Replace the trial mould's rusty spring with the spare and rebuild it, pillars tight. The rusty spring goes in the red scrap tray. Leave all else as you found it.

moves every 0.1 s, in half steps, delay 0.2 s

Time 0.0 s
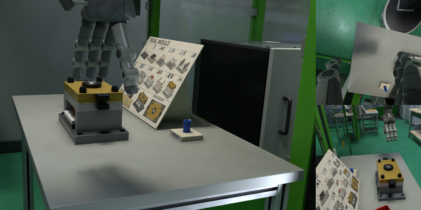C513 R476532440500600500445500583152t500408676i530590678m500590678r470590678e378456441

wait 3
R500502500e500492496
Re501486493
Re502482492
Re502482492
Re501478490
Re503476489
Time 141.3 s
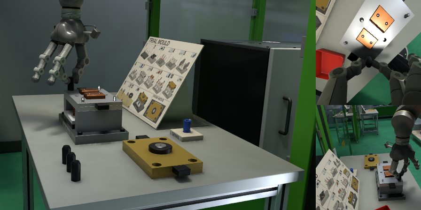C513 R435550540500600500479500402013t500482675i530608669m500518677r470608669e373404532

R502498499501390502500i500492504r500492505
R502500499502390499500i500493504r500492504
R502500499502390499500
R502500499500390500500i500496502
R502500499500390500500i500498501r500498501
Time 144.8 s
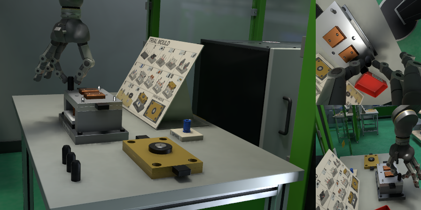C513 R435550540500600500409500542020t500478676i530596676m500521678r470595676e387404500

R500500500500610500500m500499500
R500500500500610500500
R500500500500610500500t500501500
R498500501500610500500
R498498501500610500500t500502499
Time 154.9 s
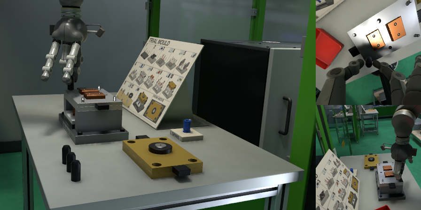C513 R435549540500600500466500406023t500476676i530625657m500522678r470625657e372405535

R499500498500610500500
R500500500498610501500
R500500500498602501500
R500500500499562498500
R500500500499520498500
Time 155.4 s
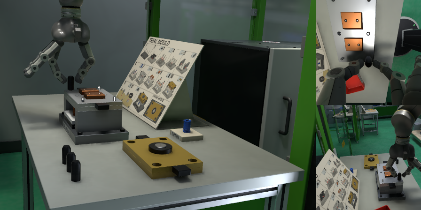C513 R435550540500600500401500483023t500476676i530625657m500522678r470625657e367409545

R502500499500502500500
hold
R500500500t500504500m500495500
R499500498500498500500t500505500m500494500
Rt500505500m500494500
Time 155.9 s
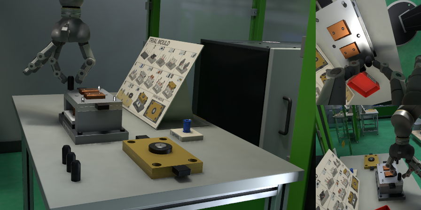C513 R435550540500600500400500501022t500476676i530625657m500521678r470625657e367409547

R500500500500498500500t500502500m500499499
R500500500500496500500t500506497i500497502m500488495r500498501
R500500500500484500500t500513495i500493506m500477490r500495504
R500500500500464500500t500518492i500493506m500470486r500493506
R500498500500432500500i500492506r500492506
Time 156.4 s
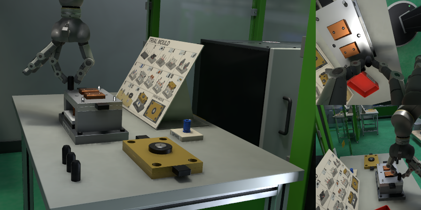C513 R435550540500600500400500498015t500480676i530623658m500518678r470623658e367409546

R500498500500404500500t500518492i500492506r500492506
R502498499500392500500i500492506r500492506
R502498499500390500500i500492505r500492505
R503498501500390500500i500492505r500492505
R503498501502390499500i500492505r500492505
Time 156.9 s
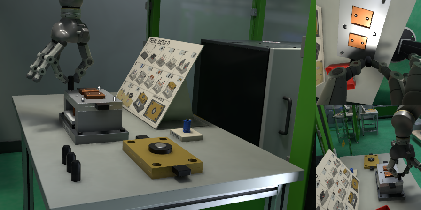C513 R434550540500600499440499420013t500481675i530610668m500517678r470611668e371405537

R503498501502390499500i500492505r500492505
R503498501500388500500t500517493i500492504r500492505
R504498503500388500500
R504498503503390501500
R502498503503390501500i500497501r500499500
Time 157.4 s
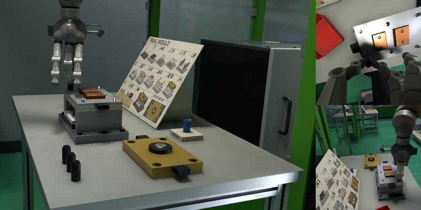C513 R434550540500600499542499409013t500481675i530598675m500517678r470599675e375403527

R502498503500390500500
R502498503500390500500
R502498503500390500500r500498501
R500498504501390502500
R500498504501390502500
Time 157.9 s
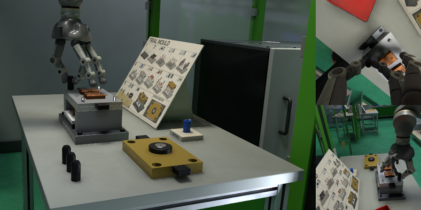C513 R435550540500600499598500483013t500481675i530595676m500517678r470598675e378402520

R500498504501390502500
R500498504500390500500
R499498503500388500500
R497498504501390502500
R497498504501390502500
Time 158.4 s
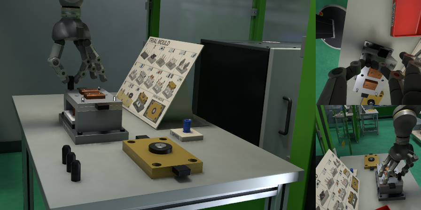C513 R435550540501600500554500584013t500480675i530595676m500517678r470596676e381402513

R499498503500390500500
R498498501500390500500
R498498501500390500500
R498498501500390500500
R498498501500388500500
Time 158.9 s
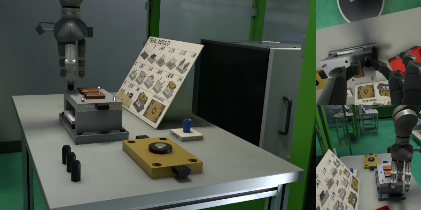C513 R435550540500600500461500592013t500480675i530595676m500517678r470596676e384403506

R498498501498390501500
R500498500498390501500
R500498500500390500500
R500500500500398500500
R500500500500438500500
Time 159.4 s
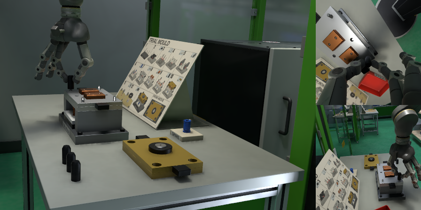C513 R435549540500600500400500499013t500480675i530595676m500517678r470596676e387404499

R500500500500480500500
hold
hold
R502484499
R503466496500502500500
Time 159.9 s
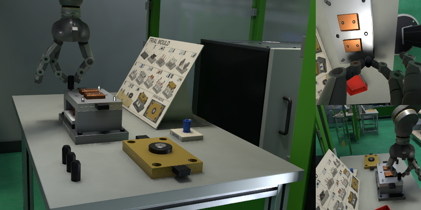C513 R434549540500600500404500471013t500480675i530595676m500517678r470596676e388405497

R503454476500514500500
R507450450500530500500
R512456427501560502500
R513466413501588502500
R515470404500600500500
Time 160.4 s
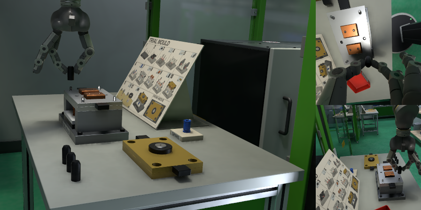C513 R436539533500600500401500489013t500480675i530595676m500517678r470596676e377399494

R514470403500604500500
R513472404500606500500
R515474404498606501500
R516482402498606501500
R514494403498604501500
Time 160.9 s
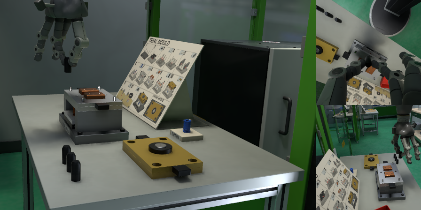C513 R440531506500600501436500577013t500480675i530595676m500517678r470596676e367396492

R514514405498604501500
R515536412498604501500
R513558424500602500500e547522469
R508572441499602498500e555526472
R505584456497598499500
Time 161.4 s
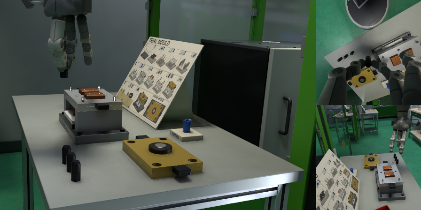C513 R444537479500600501541499591013t500480675i530595676m500517678r470596676e374399486

R505592472497590499500
R504600482499564498500
R502600487499534498500
R501596493499514498500
R502586499
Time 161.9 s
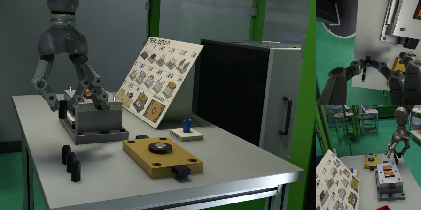C513 R445563470499600500591501542013t500480675i530595676m500517678r470596676e394410482

R500564504
R497538504
R499516503
hold
Rt500519492m500472487
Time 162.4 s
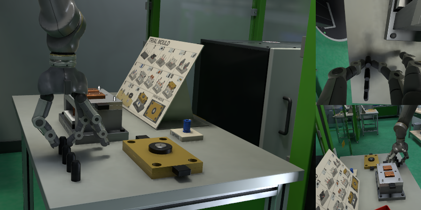C513 R445578470500600500591500541013t500480675i530595676m500517678r470596676e404419479

hold
hold
Rt500515495m500480492r500499500
Rt500495504i500498500m500496500r500498500
Rt500465509i500497501m500524508r500497501
Rt500440504i500497502m500556505r500497501
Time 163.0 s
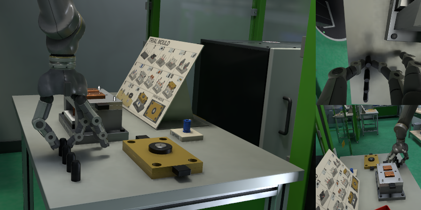C513 R446577470500600500591500541017t500478678i530593676m500518679r470594677e404419479

Rt500444500i500498502m500561501
Rt500458494i500498501m500548493r500498501
Rt500475493m500527493
Rt500488495m500513495
Rt500491496
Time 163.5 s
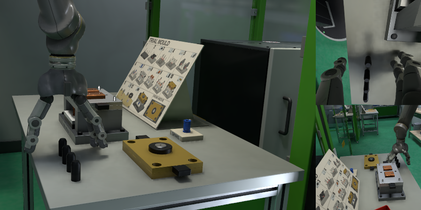C513 R446578470500600500591500541151t500413679i530590678m500588680r470591678e404419479

R500492500t500500498i500495500m500497499r500495500
R500474500t500502499m500496500
R499450503i500495500m500495500r500495500
R499422507t500503500i500496500m500496500r500496500
R503402521i500499500m500499500r500499500
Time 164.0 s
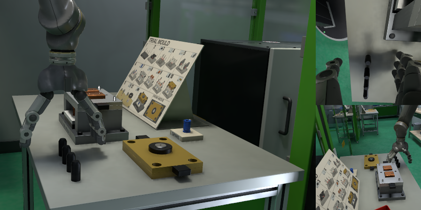C513 R446572470500600500591500541149t500413676i530585678m500585678r470585678e400415480

R507394542t500504501i500498500m500499500r500498500
R509404566t500500499m500499500
R511426590t500503501i500498501m500498501r500498501
R515452609t500511503i500494502m500494502r500494502
R518474618t500501500i500499500m500499500r500499500
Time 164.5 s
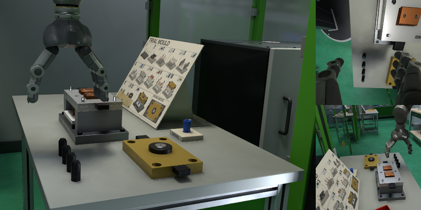C513 R447546484501600500591499542143t500416677i530582679m500582679r470582679e383402491

R518492623t500506501i500497500m500497500r500497500
R518506623t500511502i500495501m500495501r500495501
R514524616t500496498i500503499m500502499r500502499
R512544596
R510564568
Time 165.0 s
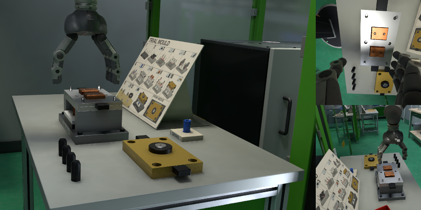C513 R452547520500600499591500541132t500423678i530578679m500578679r470578679e386404503

R504580532
R502576508
R501554497
R501532497
hold
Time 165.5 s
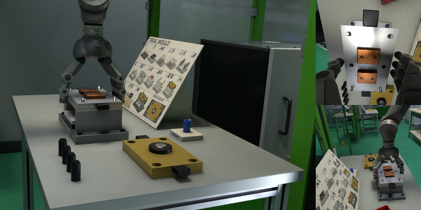C513 R453564526500600500591500541141t500417676i530581678m500581678r470581678e400413510

hold
hold
hold
hold
Rt500509500i500493500m500493500r500493500
Rt500513500i500489500m500489500r500489500
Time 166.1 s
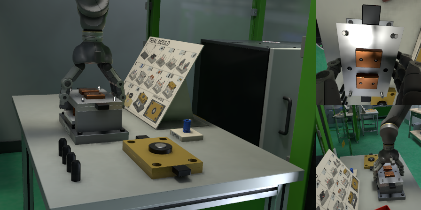C513 R453565526500600500591500541140t500417676i530581678m500581678r470581678e400414510

Ri500489500m500489500r500489500
Rt500505500i500489500m500489500r500489500
Rt500493500i500489500m500489500r500489500
R500500500t500506503i500497501m500497501r500497501
Rt500523503i500493501m500493501r500493501
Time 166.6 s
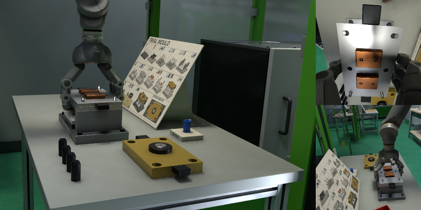C513 R454565526500600500591500542122t500421676i530567678m500567678r470567678e401414510

Rt500540502i500487502m500487502r500487502
Rt500536501i500484501m500484501r500484501
Rt500536499i500478500m500479500r500478500
Rm500478500
hold
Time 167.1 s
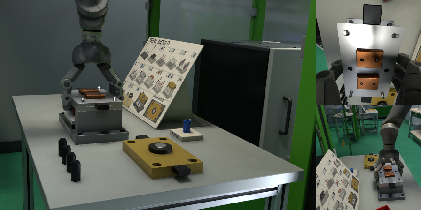C513 R453565526500600500591500541118t500428677i530569678m500569678r470569678e400414509

hold
R500486500
R497476499
R497462499
R500446500
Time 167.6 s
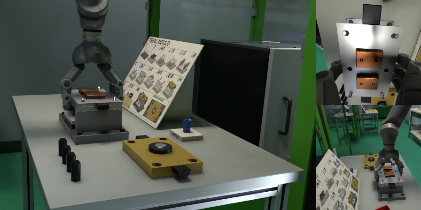C513 R453565526500600500591500541118t500427676i530568678m500568678r470568678e400414509

R501418497
R503412494
R518428479
R536452462
R558474440
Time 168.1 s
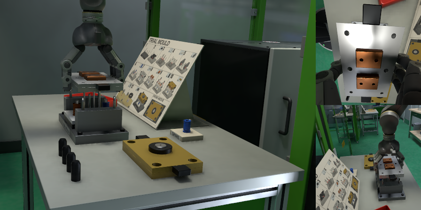C513 R455548523500600500591500542118t500427676i530568678m500568678r470568678e391407506

R568490425
R573498418
R575500417e550538458
R572502419
R572502419
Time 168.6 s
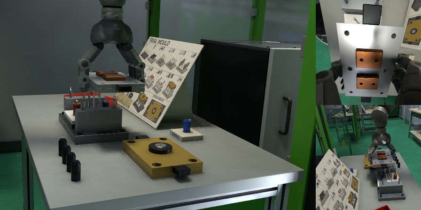C513 R475550503499600500591501542118t500427676i530568678m500568678r470568678e401413498

R573500421
R573500421
R572506419
R571512422
R562526431
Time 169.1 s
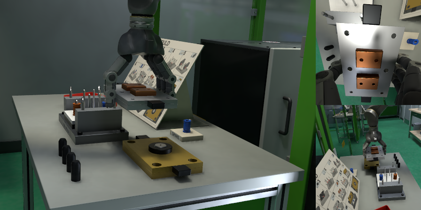C513 R495555480499600500591501542118t500427676i530568678m500568678r470568678e414427487

R553536443
R532540466
R516532487
R503520501
R501506502
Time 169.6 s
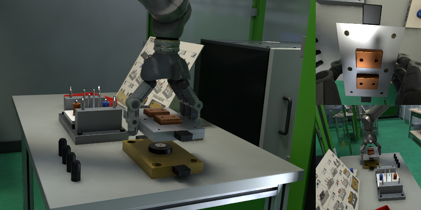C513 R505568469499600500591501541118t500427676i530568678m500568678r470568678e424444481

R498496501
hold
hold
hold
hold
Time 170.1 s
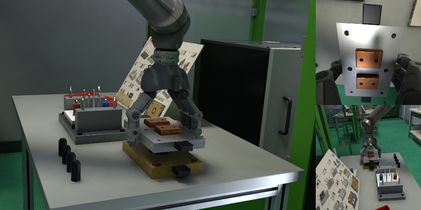C513 R505571469500600500591500542118t500427676i530568678m500568678r470568678e425445481

hold
hold
hold
R497482502
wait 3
R497494499
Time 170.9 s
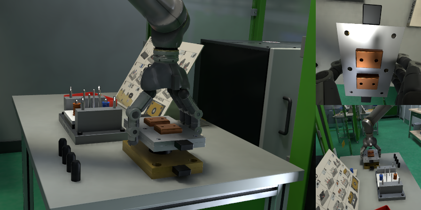C513 R505571470500600500591500541118t500427676i530568678m500568678r470568678e424445481

R496502500
R496506500
R497504499
R497502499499498498500
R497498499
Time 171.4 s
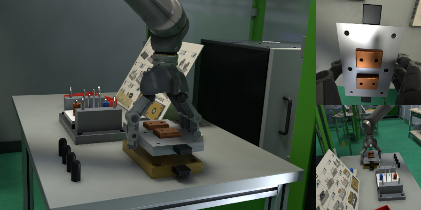C513 R505574470500600500591500541118t500427676i530568678m500568678r470568678e425447480

R498492501
hold
hold
R498498501t500533501i500485502m500482501r500486502
Rt500519505i500502502m500492504r500502502
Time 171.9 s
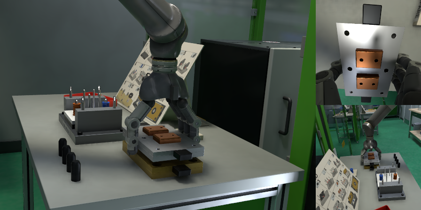C513 R505577469501600500591500542118t500427676i530568678m500568678r470568678e426448480

Rt500494503i500524498m500502503r500523498
Rt500480499i500549483m500516501r500549482
Rt500483499i500542483m500513500r500541485
Ri500526485m500513498r500527486
Rt500498500i500513490m500508498r500511492
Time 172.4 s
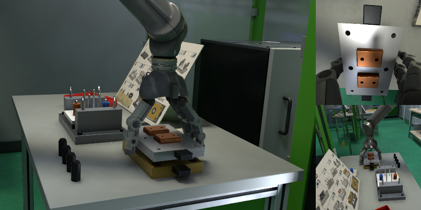C513 R505576470501600500591499542149t500412677i530615665m500584680r470615665e426448480

Rt500497500r500508493
Rt500496499
R497492499t500506499m500491500
R499474498t500511499m500488500
R497448502500502500500t500510499m500489500
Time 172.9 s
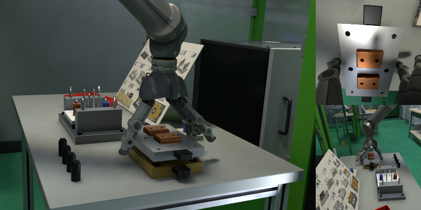C513 R505576470501600500591500542152t500410677i530624657m500588678r470624657e426447480

R492426507500506500500t500508499m500490499
R484414516500524500500t500507500m500489500
R471412525501552502500t500507500m500489500
R457424538501574502500t500507500m500488500
R446442546501590502500t500507500m500489500
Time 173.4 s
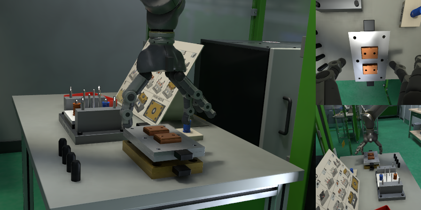C513 R500554473501600500599499515118t500426677i530624657m500567678r470625657e418433485

R440458552501596502500t500507499m500489500
R436472554501596502500t500508499m500488500
R434482555501594502500t500508499m500488500
R435490557501592502500t500509500m500488500
R434496558501592502500t500509500m500488500
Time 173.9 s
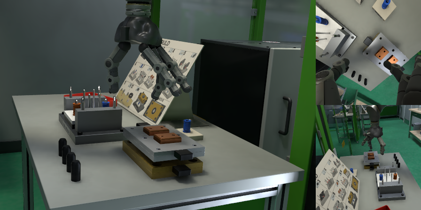C513 R484545486501600500578499438092t500435676i530624657m500551678r470625657e405417501

R434502558501592502500t500510500m500488500
R434506558501592502500t500510500m500488500e462478546
R434506555499592503500t500510500m500488500e461480545
R434506555499594503500t500512500m500495500
R434506558501594502500t500512500m500495500
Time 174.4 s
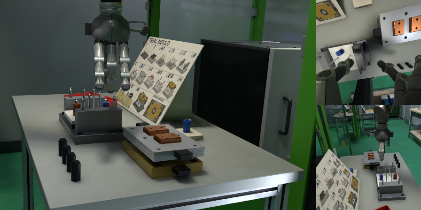C513 R464546504500600500491500400059t500450676i530624657m500531678r470625657e394410515

R434510558500594500500t500512500m500496500
R434512555500592500500t500512500
R440522552500586500500t500512500
R446532546499576503500t500505499i500499501m500491498r500499501
R465534531499552503500t500502500i500501500m500499500r500501500
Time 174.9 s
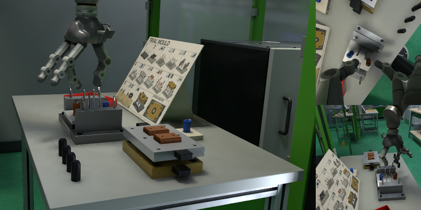C513 R448549518501600500422501437039t500465676i530624657m500527678r470625657e382407528

R484530513500524500500t500504499m500496499r500500501
R495518503t500504500m500504501
Rt500503500
Rr500501499
hold
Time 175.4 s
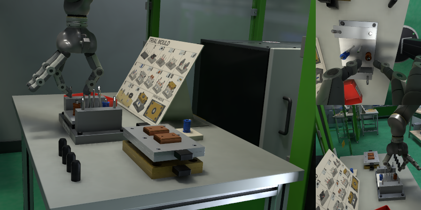C513 R443556522500600500409500459032t500470675i530624658m500525678r470624658e382409534

R500500500
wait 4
R502502499
hold
hold
R500500500
hold
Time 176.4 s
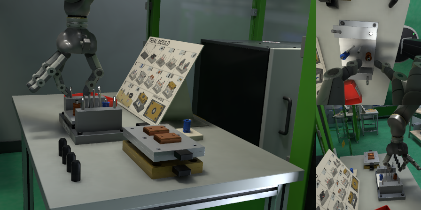C513 R443556522500600500409500459033t500470676i530624658m500527678r470625657e383410534

R500502500
R500514500
R500528500
R501534502
R500534500
R500530500
R499524498
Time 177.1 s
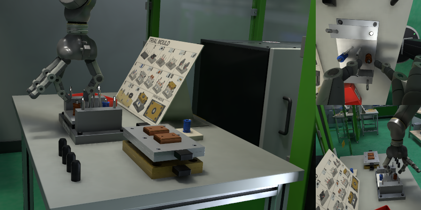C513 R443562522500600500409500459033t500471676i530624658m500527678r470625657e388413536

R500514500
hold
hold
Rt500502500m500497500
Rt500504500m500495500
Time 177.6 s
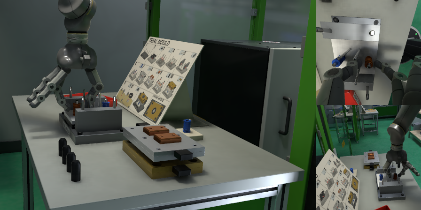C513 R443567522500600500409500458033t500471676i530624658m500527678r470625657e390415536

Rm500495500
Rt500504501m500494500
Rt500504501m500494500
Rt500505500m500494500
Rt500506500m500500499
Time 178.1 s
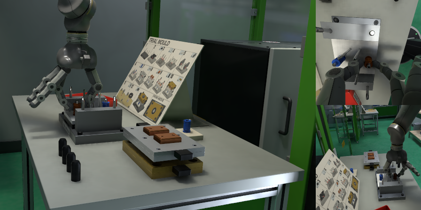C513 R443566522500600500409500458021t500476676i530624658m500520679r470625657e390415536

R502498499t500502499m500497498
R500482500t500508497i500499501m500486495r500497503
R500462500t500514494i500495504m500474489r500493506
R501434502t500518492i500491507m500468485r500493506
R499414507i500492507m500470486r500492506
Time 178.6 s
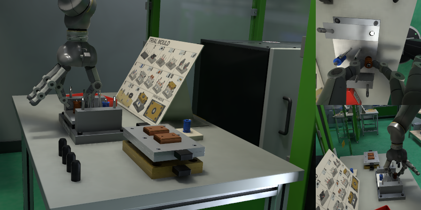C513 R443561522500600500409500459017t500479676i530620661m500519678r470620661e387413536

R500418532i500492506r500492506
R497436561498496501500i500492505r500492506e449476499
R497466593498490501500i500492505r500492505e467494518
R497494614500486500500i500492505r500492505e483512539
R497516623500480500500i500492505r500492505e496524550
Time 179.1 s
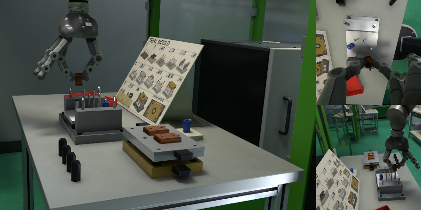C513 R443544534500600500410500455016t500479675i530609669m500518678r470610668e373405535

R495528622501476502500i500492504r500492505
R494534618501472502500
R494536618500470500500i500496502r500496502
R495536619502472499500i500495502
R494536618502476499500
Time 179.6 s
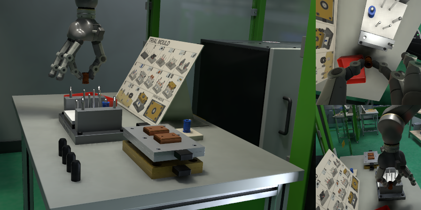C513 R441552568499600499423499436016t500479675i530599675m500518678r470600675e373414550

R496538608502482499500r500498501
R496542596502488499500
R498538563502494499500
R500532532502496499500
R500516509
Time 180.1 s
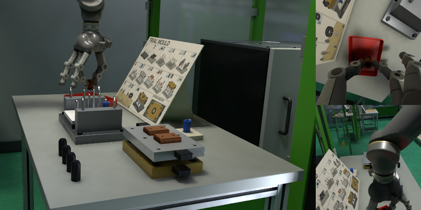C513 R440563595499600498434498425016t500479675i530594676m500518678r470597676e374427564

R500504500
Rt500515494m500473488r500499500
R502500499502500499500t500509497i500499501m500482493
Rt500507498m500485495r500498500
Rr500498501
